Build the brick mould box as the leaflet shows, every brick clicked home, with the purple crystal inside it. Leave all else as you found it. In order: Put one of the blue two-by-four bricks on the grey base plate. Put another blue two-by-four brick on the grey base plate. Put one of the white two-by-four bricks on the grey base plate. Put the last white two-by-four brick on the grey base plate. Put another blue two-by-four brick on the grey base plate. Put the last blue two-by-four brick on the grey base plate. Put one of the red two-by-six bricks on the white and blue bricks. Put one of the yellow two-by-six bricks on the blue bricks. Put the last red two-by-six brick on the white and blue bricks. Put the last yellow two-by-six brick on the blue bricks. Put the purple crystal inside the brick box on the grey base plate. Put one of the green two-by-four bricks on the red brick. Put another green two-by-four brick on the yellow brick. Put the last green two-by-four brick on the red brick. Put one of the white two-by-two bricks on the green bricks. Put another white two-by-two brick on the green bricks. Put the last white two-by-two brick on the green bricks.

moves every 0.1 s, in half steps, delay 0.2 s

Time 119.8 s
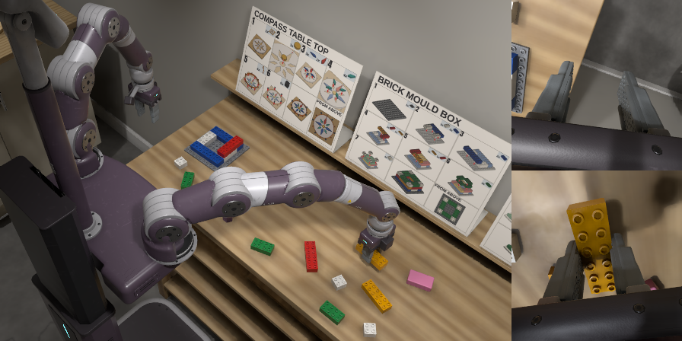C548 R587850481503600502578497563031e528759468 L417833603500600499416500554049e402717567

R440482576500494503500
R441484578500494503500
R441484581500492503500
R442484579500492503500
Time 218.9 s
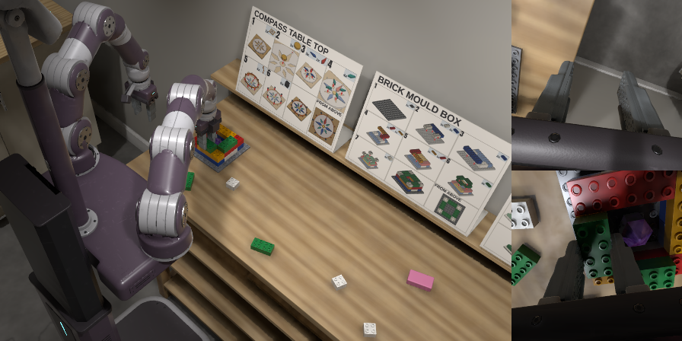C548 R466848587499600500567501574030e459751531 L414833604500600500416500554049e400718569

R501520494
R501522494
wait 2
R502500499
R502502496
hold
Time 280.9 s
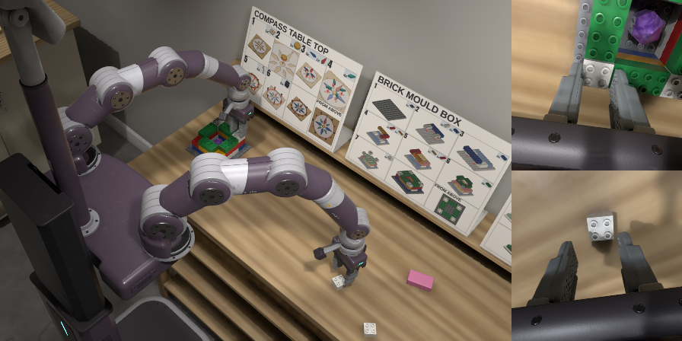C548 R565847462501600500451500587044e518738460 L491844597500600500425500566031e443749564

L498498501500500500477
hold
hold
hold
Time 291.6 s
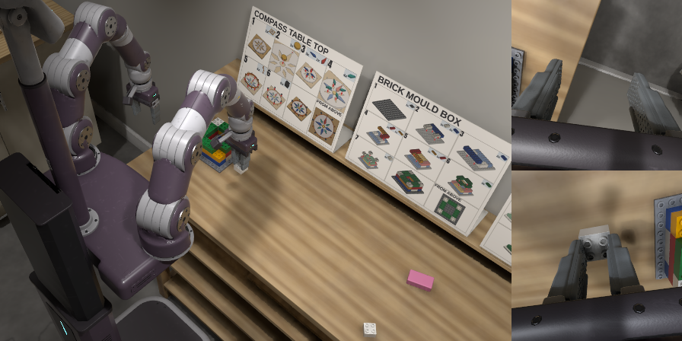C548 R491837558501600499428501569025e473728515 L416833603500600500416500554071e401717568

R444498572
R450498563
R459502551
R473510533 L500498497
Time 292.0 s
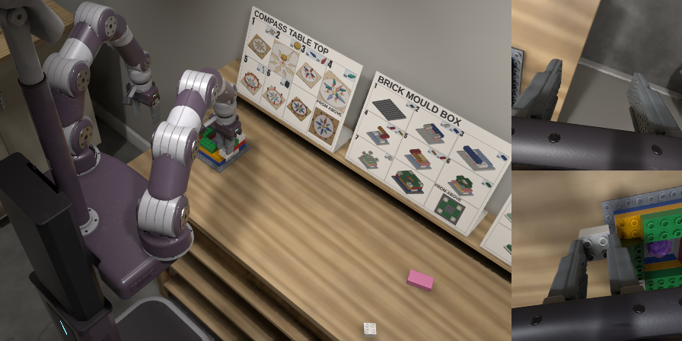C548 R480837572500600499426501567025e467733521 L416833603500600500416500554071e401717568

R485514516
R494510505
hold
hold
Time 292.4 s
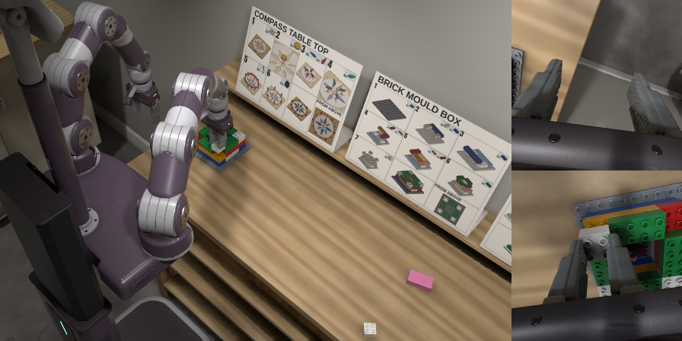C548 R475839579500600499426501567025e464739525 L416833603500600500416500554071e401717568

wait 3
R502498496
R504498495
hold
hold
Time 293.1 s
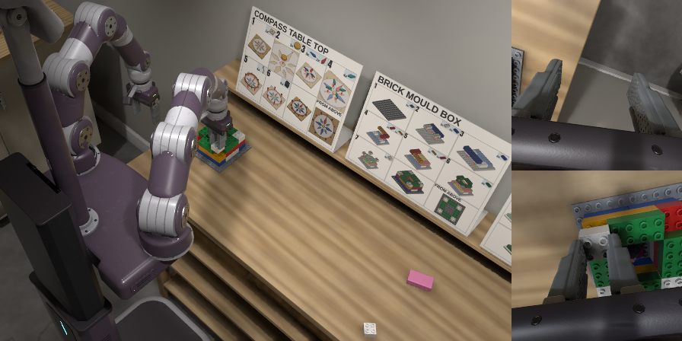C548 R475839579500600500426500567025e464739525 L416833603500600500416500554071e401717568

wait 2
R500500497
R502502499
R502502499
R503504498
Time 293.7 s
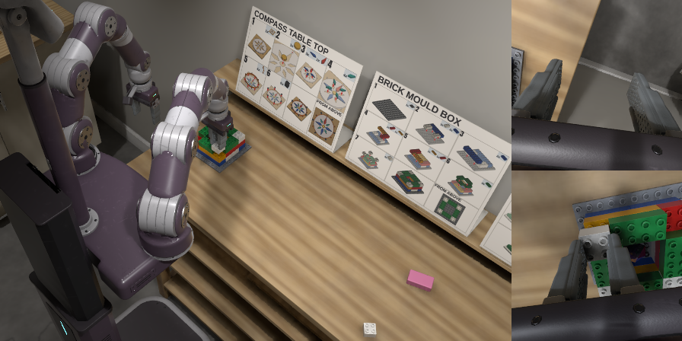C548 R475840578500600499426500567025e464739525 L416833603500600500416500554071e401717568

R500508497
R500510497
R500510497
R500510497
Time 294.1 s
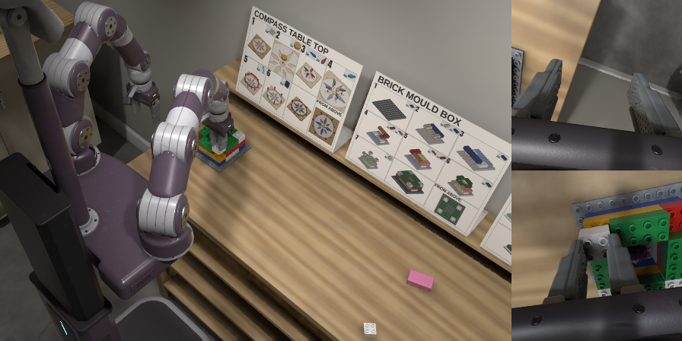C548 R476842579500600499426500567025e464741526 L416833603500600500416500554071e401717568

R500510497
R499508498
R499506498
hold
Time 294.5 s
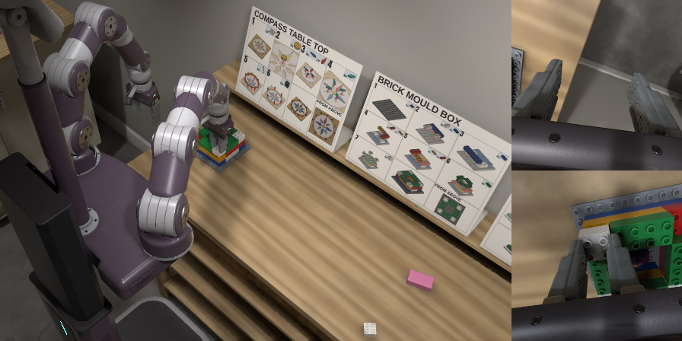C548 R476844579500600499426500567025e464742526 L416833603500600500416500554071e401717568

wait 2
R502498499
hold
R500500500
hold
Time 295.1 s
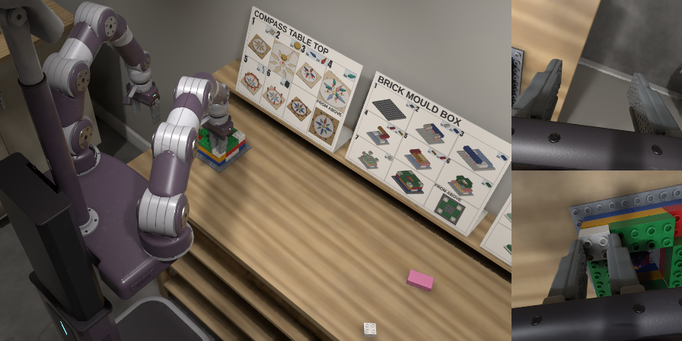C548 R476845579500600500426500567025e464743527 L416833603500600500416500554071e401717568

hold
R500500497
hold
R500502497
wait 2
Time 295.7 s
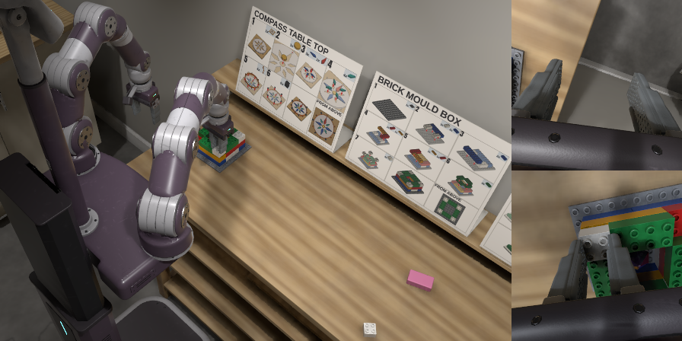C548 R476845579500600500426500567025e464743527 L416833603500600500416500554071e401717568

hold
R500498497
R502496496
hold
R500498497
hold
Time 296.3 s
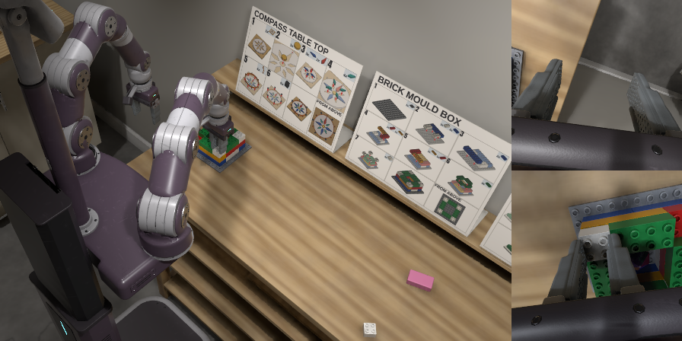C548 R476845579500600499426500567025e464743527 L416833603500600500416500554071e401717568

R499500498
hold
hold
R500500497500500500515
R500500497500500500506
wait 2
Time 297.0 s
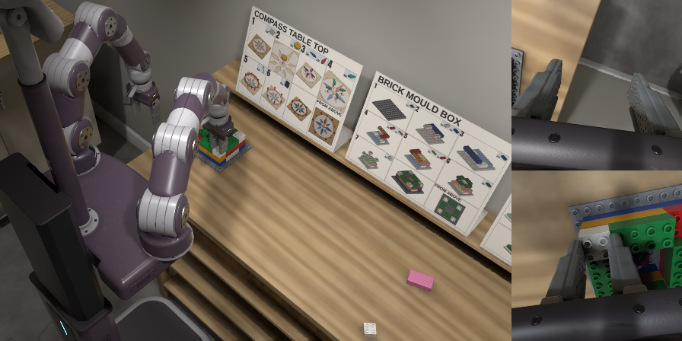C548 R476845579500600499426501567040e464744527 L416833603500600500416500554071e401717568

hold
R500496497
R500494497
R500490497
R500490497
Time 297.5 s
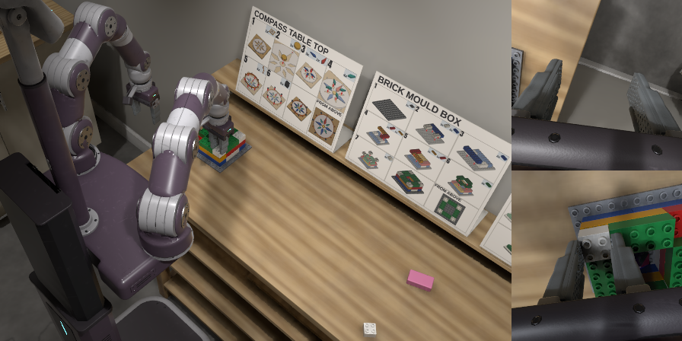C548 R476845579500600499426501567031e464744527 L416833603500600500416500554071e401717568

R500492497
hold
hold
hold
